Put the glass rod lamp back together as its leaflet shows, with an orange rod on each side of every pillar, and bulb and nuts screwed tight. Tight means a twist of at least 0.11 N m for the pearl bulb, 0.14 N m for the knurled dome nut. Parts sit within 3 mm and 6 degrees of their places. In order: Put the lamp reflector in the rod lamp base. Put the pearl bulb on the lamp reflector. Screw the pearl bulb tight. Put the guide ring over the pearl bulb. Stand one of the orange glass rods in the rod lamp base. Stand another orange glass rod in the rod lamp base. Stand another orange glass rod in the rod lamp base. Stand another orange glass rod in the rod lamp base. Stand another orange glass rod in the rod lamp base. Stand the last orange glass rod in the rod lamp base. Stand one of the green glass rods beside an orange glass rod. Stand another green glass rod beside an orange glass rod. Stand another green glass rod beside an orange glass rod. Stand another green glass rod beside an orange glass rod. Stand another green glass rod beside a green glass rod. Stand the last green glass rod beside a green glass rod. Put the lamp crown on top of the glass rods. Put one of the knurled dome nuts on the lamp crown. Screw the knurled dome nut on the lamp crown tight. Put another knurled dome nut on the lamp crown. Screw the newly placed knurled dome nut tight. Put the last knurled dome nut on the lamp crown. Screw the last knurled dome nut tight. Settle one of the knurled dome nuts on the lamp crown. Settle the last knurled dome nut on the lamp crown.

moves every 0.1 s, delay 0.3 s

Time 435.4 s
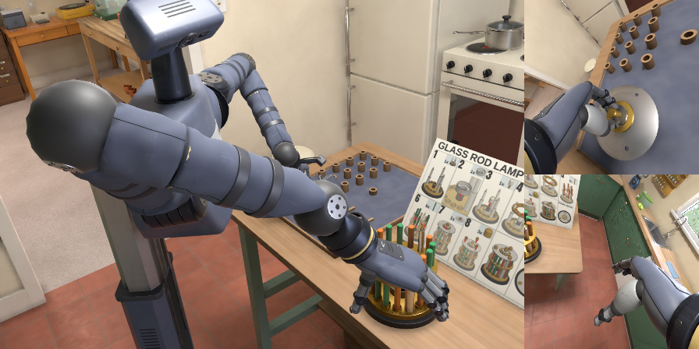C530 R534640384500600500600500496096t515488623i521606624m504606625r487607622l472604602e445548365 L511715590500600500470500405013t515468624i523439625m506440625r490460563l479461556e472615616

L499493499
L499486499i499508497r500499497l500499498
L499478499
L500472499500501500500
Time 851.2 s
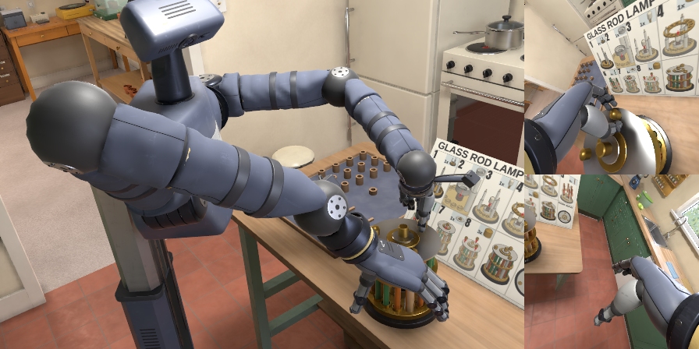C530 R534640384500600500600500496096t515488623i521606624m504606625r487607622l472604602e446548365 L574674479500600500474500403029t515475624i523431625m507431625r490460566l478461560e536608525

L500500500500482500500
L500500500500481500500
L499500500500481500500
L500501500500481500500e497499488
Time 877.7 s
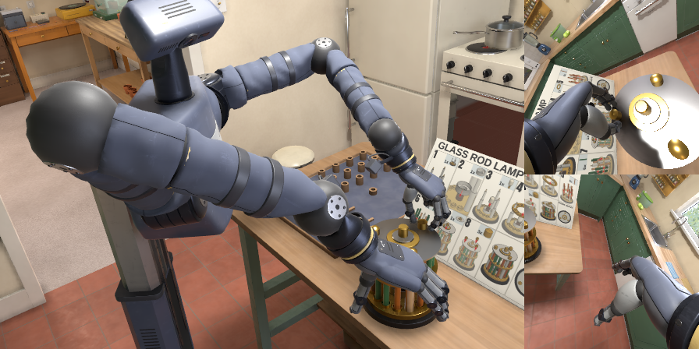C530 R534640384500600500600500496096t515488623i521606624m504606625r487607622l472604602e445549365 L575674480500600500415500553030t515476624i524431625m506431625r490460566l478460559e531597565

L500500500500481500500
L500500500500481500500
L500500500500481500500
L499500500500482500500
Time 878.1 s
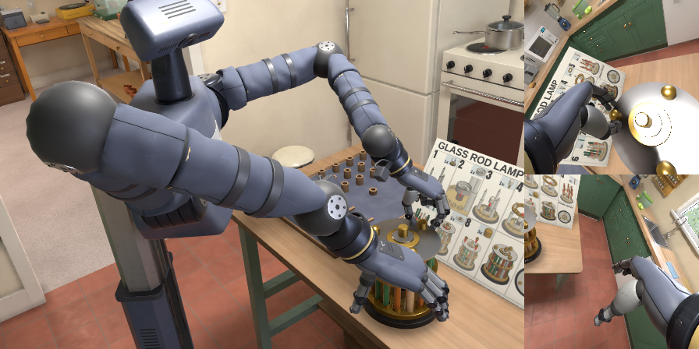C530 R534640384500600500600500496096t515488623i521606624m504606625r487607622l472604602e445549365 L575674479500600500404500527030t515476624i524431625m506431625r490460566l478460559e533599561

L499500500501482500500e504498483
Re500499500 L499500500501481500500
L500500500500481500500
L500500501500481501500
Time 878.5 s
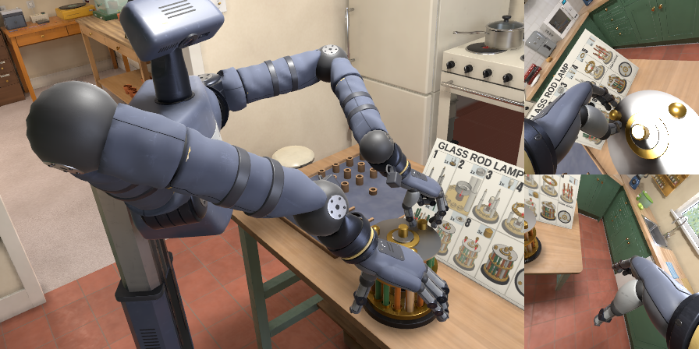C530 R534640384500600500600500496096t515488623i521606624m504606625r487607622l472604602e446548365 L574674479500600500400500499030t515476624i524431625m506431625r490460566l478460559e534599554

L500499500500481500500
L500501500500482500500
L500500500500482500500
L500499500501481500500
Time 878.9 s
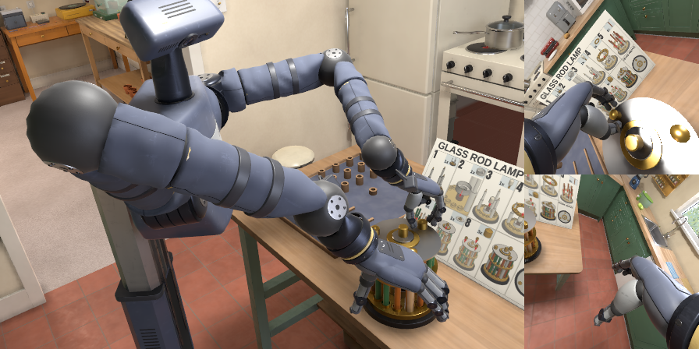C530 R534640384500600500600500496096t515488623i521606624m504606625r487607622l472604602e445549365 L574674479500600500405500470030t515476624i524431625m506431625r490460566l478460559e536601548

L500500501501481500500
L500500501500481500500
L500500500500481500500
L500500500500481500500
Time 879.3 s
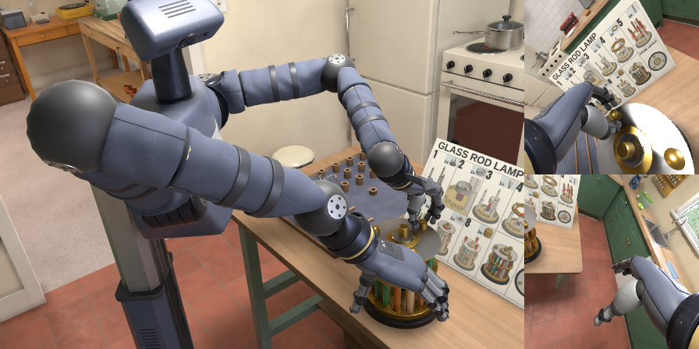C530 R534640384500600500600500496096t515488623i521606624m504606625r487607622l472604602e445549365 L574674480500600500417500444030t515476624i524431625m506431625r490460566l478460559e536603541

L499500500500482500500
L500500501500482500500
L500500501500481500500
L500500500500481500500
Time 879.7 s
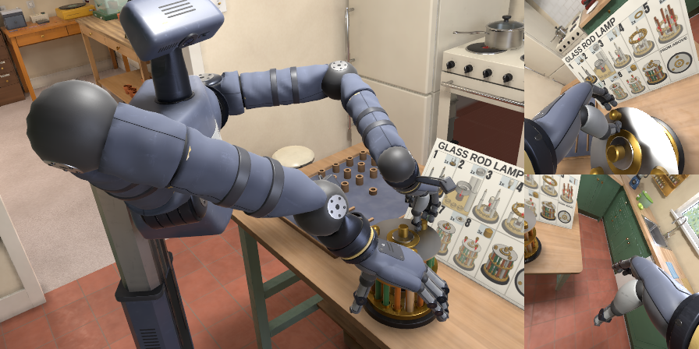C530 R534640384500600500600500496096t515488623i521606624m504606625r487607622l472604602e445549365 L574674480500600500436500423030t515476624i524431625m506431625r490460566l478460559e537605535

L500500500500481500500
L500500500500482500500e498500484
Re500500500 L500500500500482500500
L500500500500481500500
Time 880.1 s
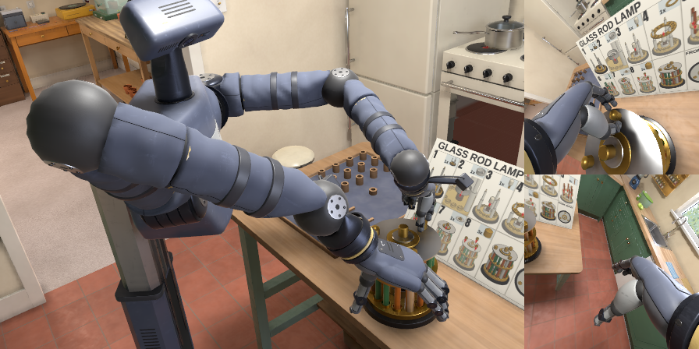C530 R534640384500600500600500496096t515488623i521606624m504606625r487607622l472604602e445549365 L574674480500600500461500408030t515476624i524431625m506431625r490460566l478460559e536608529

L499501501500481501500
L500499501500482500500
L500500500500482500500
L499500500500481500500
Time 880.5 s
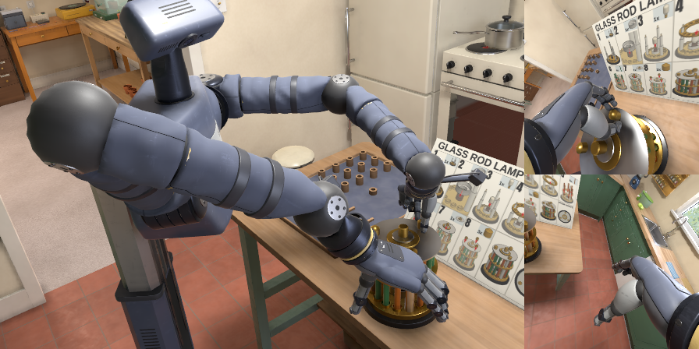C530 R534640384500600500600500496096t515488623i521606624m504606625r487607622l472604602e445549365 L574674480500600500489500401030t515476624i524431625m506431625r490460566l478460559e536609523

L499500499500481500500
L500500500500481500500
L500501500500481500500e497499488
Re500500499 L499500501500482500500
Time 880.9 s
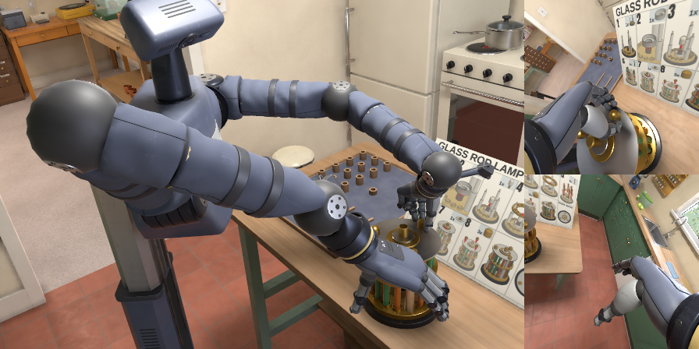C530 R534640384500600500600500496096t515488623i521606624m504606625r487607622l472604602e445549365 L574674480500600500517500401030t515476624i524431625m506431625r490460566l478460559e535612518

L500499501500482500500
L500499500500482500500e496497488
L499501500500483500500
L501499500500485500500e497498492
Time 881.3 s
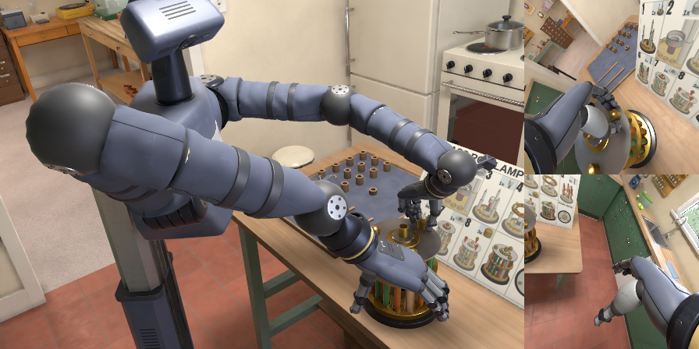C530 R534640384500600500600500496096t515488623i521606624m504606625r487607622l472604602e445548365 L574674480500600500544500410030t515476624i524431625m506431625r490460566l478460559e533612513

Re499502501 L500500501500488500500
L500498500500491500500
L500499500500494500500
hold
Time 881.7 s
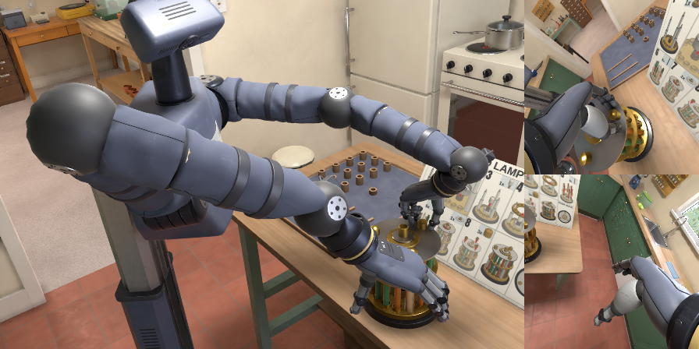C530 R534641384500600500600500496096t515488623i521606624m504606625r487607622l472604602e445549365 L574675480500600500562500421030t515476624i524431625m506431625r490460566l478460559e532611510

hold
hold
hold
Lt500496500i500504500m500505500
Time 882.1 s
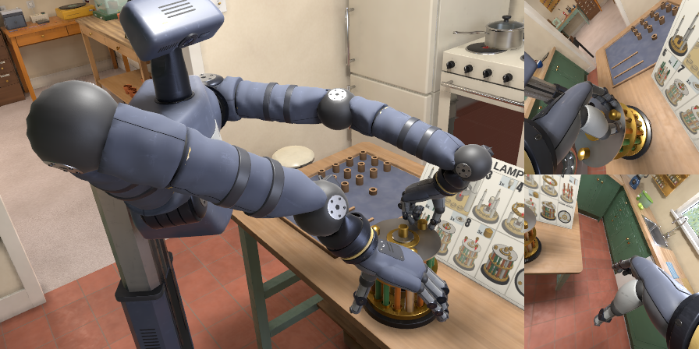C530 R534640384500600500600500496096t515488623i521606624m504606625r487607622l472604602e445549365 L574674480500600500567500426030t515476624i524431625m506431625r490460566l478460559e532611508

hold
Lt500496500i500504500m500505500
Lt500497500i500504500m500505500
Lt500497500i500504500m500505500
Lt500496500i500504500m500505500
Lt500501500i500505500m500502500
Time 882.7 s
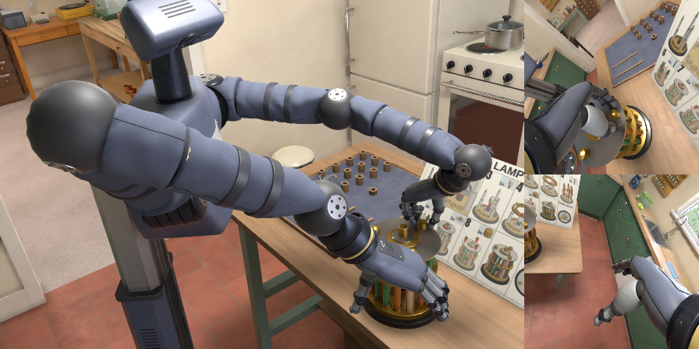C530 R534640384500600500600500496096t515488623i521606624m504606625r487607622l472604602e445549365 L574674480500600500567500426022t515472624i524435625m506436625r490460566l478460559e532611508

Li500504500m500500499
Li500505500
Lt501493499i499502499m500504499l501500500
Lt501487497i499504498m500507498r500500497l501500498
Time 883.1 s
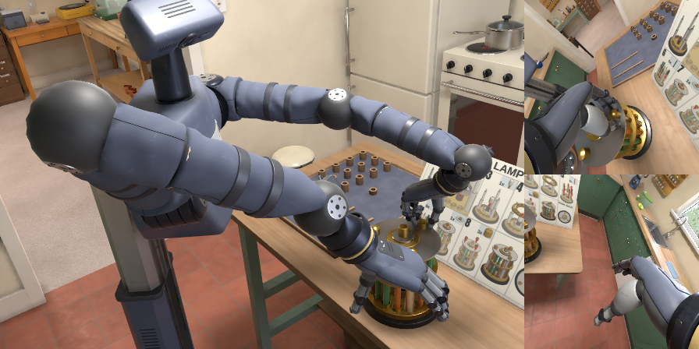C530 R534640384500600500600500496096t515488623i521606624m504606625r487607622l472604602e445549365 L574674480500600500567500426017t515472624i524440625m506439626r490460566l478460559e532611508

Lt501491498i499502498m500505498
Lt501490498i499504499m500505498l501500497
L500500500500501500500t501488497i499505498m500507497r500500497
L500500500500503500500l501500498
L500500500500507500500t501489497r500500497l500500498
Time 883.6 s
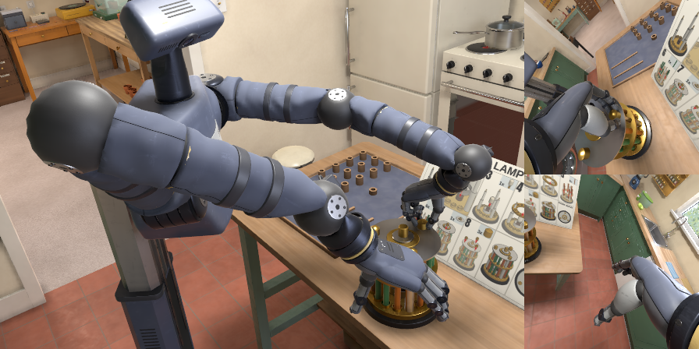C530 R534640384500600500600500496096t515488623i521606624m504606625r487607622l472604602e445549365 L574674480500600500567500426015t515470624i524441625m506440625r490460564l479460558e532611508

L500500500500510500500r500500497l500500498
L500500500500513500500e503500509
Re500500500 L500500501500516500500r500499497l500499498
L500500501500518500500e504500512
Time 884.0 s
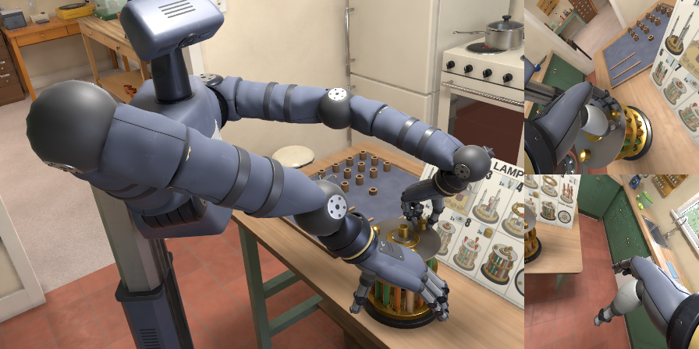C530 R534640384500600500600500496096t515488623i521606624m504606625r487607622l472604602e445549365 L574674479500600500561500421014t516470624i524441625m507440625r490460561l479460555e532610509

Re502497499 L500500501500518500500t499487496r500499498l500499498e504504512
L500500501500518500500m499507497r500499498l500499498
L501500500500519500500t499486496i499505499
L500499500500519500500m499507497r500499499l500499499e503497511
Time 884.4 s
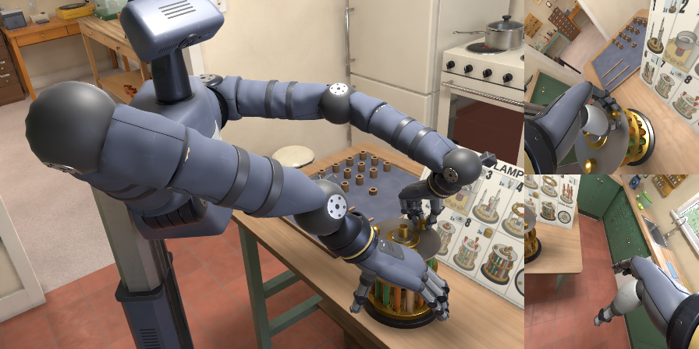C530 R534641384500600500600500496096t515488623i521606624m504606625r487607622l472604602e445549365 L574674480500600500540500408014t516470624i524441625m507441625r490460558l479459553e534611514

L499499500500519500500t499485495i499506498m500508496r500498499e503502513
L500500500500519500500
L500500501500519500500t499484495e503499513
L500500501500519500500m500509497
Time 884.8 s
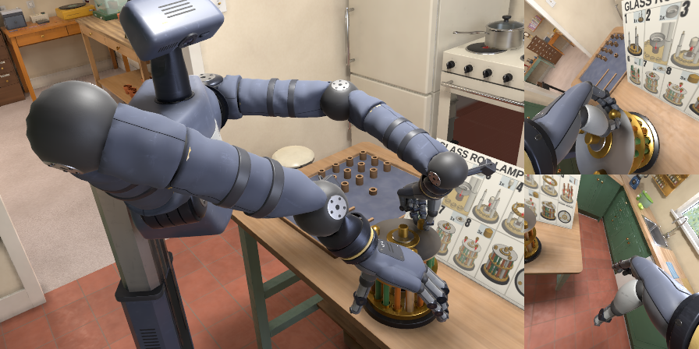C530 R534641384500600500600500496096t515488623i521606624m504606625r487607622l472604602e446548365 L574674479500600500513500401013t516469624i524441625m506441625r490459556l478458551e535610519

L500500500500518500500e502500513
L500500500500518500500
L500500500499519500500e502486511
Re499501500 L500500500500519500500
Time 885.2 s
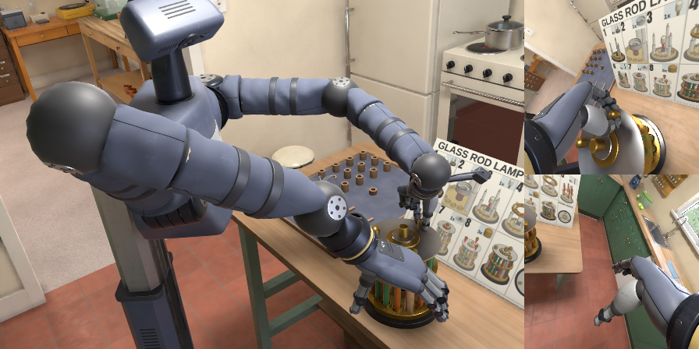C530 R534640384500600500600500496096t515488623i521606624m504606625r487607622l472604602e445549365 L574674479500600501484501401013t515469624i524442625m506441625r490457556l478458551e536610524

L500499500500519500500
L499499500500519500500
L499499500499519500500
L499499500499518500500
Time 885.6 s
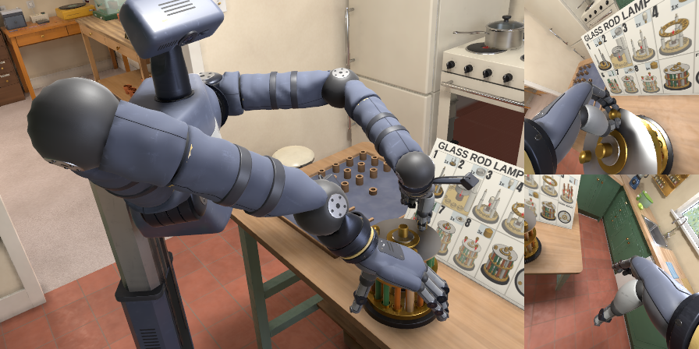C530 R534641384500600500600500496096t515488623i521606624m504606625r487607622l472604602e445549365 L574675479500600501457501410013t515469624i524442625m506441625r490457556l478458551e536605529

L499499500500518500500
L500499500500519500500
L500499501500519500500
L500499501500519500500
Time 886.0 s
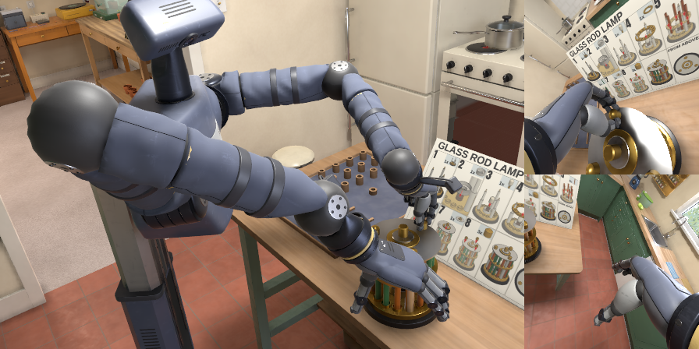C530 R534640384500600500600500496096t515488623i521606624m504606625r487607622l472604602e445549365 L574674479500600500436500423013t515469624i524441625m507441625r490457556l478458551e537603534

L500499501500519500500t499485495m499510495
L500499501499519500500
L500499501499518500500
L500499501500518500500
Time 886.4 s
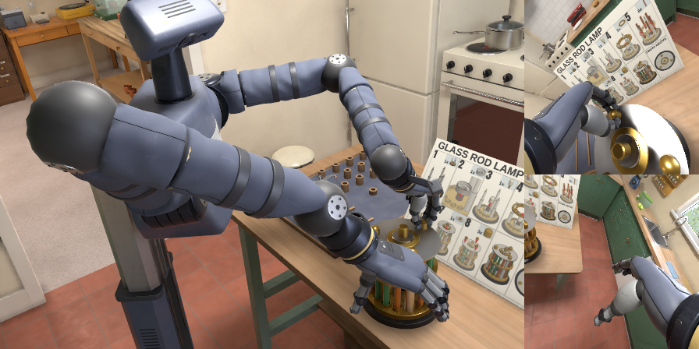C530 R534640384500600500600500496096t515488623i521606624m504606625r487607622l472604602e445549365 L574674479500600501415500448013t515469624i524441625m507441625r490457556l478458551e536600542

L500498501500519500500
L500498501500519500500
L500499501500519500500
L500499501500518500500t498484495i499505499
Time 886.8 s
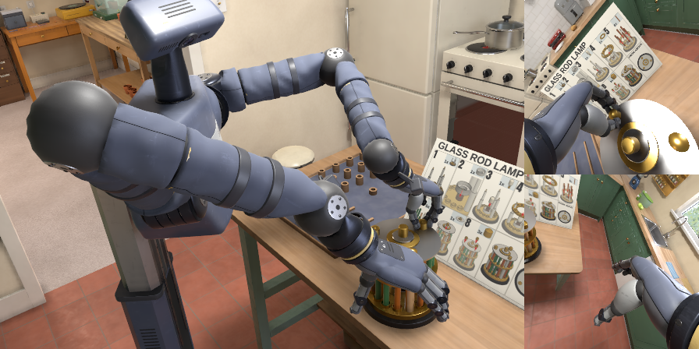C530 R534640384500600500600500496096t515488623i521606624m504606625r487607622l472604602e445549365 L574675479500600500404500470013t515469624i524441625m506441625r490457556l478458551e536599547

L500499501499518500500
L501499501499519500500
L500499501500519500500
L500499501500519500500
